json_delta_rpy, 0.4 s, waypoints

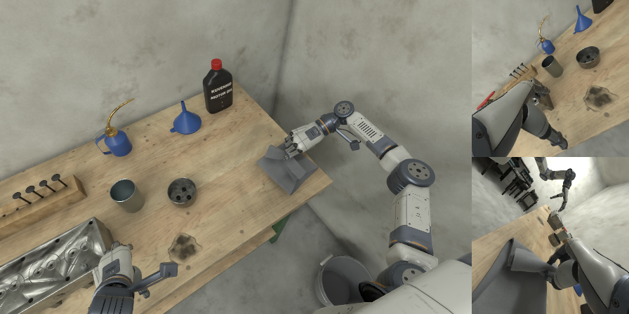R 488 -289 77, 27 38 -88, -10 92 37, 0, tips 15 36 123, 16 60 125, 6 44 65, -10 42 57, -22 41 52. L 409 260 151, 0 0 -100, -100 0 0, 96, tips 15 12 123, 21 -106 124, 4 -106 125, -13 -107 122, -28 -104 102. Camera 202 118 790, 45 -30 -84, -55 -83 0

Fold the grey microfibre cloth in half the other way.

{"right": {"position": {"x": 1.9, "y": -19.7, "z": -32.7}, "rotation": {"roll": 4.0, "pitch": 0.4, "yaw": 0.1}, "thumb": {"thumb_x": 0.3, "thumb_y": 3.2, "thumb_z": -0.9}, "index": {"index_x": 0.3, "index_y": -5.5, "index_z": -1.7}, "middle": {"middle_x": -0.1, "middle_y": -0.4, "middle_z": 0.5}, "ring": {"ring_x": -0.1, "ring_y": -0.2, "ring_z": -0.2}, "little": {"little_x": 0.4, "little_y": 0.0, "little_z": 0.0}}, "left": {"position": {"x": 0.0, "y": 0.0, "z": -0.1}}}
